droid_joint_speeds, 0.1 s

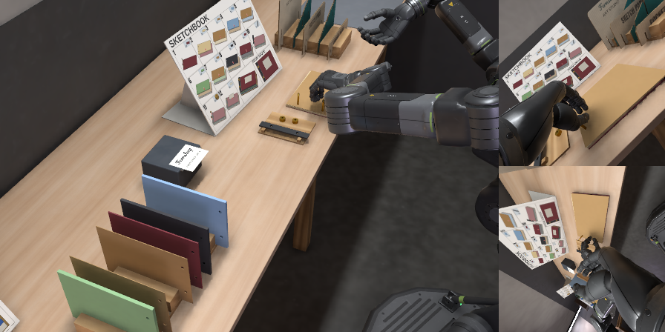R joints 40 18 -7 83 -102 84 -60, 577 -110 256, 24 95 20, 17 16 -97, 23, tips 14 28 125, 21 66 125, 4 66 126, -13 67 121, -28 69 109. L joints 67 9 -97 74 8 -71 98, 605 6 42, 37 6 -93, -92 -14 -37, 4, tips 15 -38 124, 21 -56 125, 4 -57 125, -12 -57 121, -28 -59 109. Torso joints 383. Base. Camera -339 1087 1016, 58 -48 -66, -64 -77 0

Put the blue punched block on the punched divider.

[0.00, 0.00, 0.00, 0.00, 0.00, 0.00, 0.00, 0.76, 0.000, 0.000, 0.000, 0.000, 0.000, 0.000, 0.000, 0.000, 0.000, 0.000, 0.000, 0.000, 0.000, 0.000, 0.000, -0.05, -0.05, -0.01, -0.10, -0.05, 0.05, 0.02, 0.96, 0.000, 0.000, 0.000, 0.000, 0.000, 0.000, 0.000, 0.000, 0.000, 0.000, 0.000, 0.000, 0.000, 0.000, 0.000, 0.000, 0.000, 0.000, 0.00]
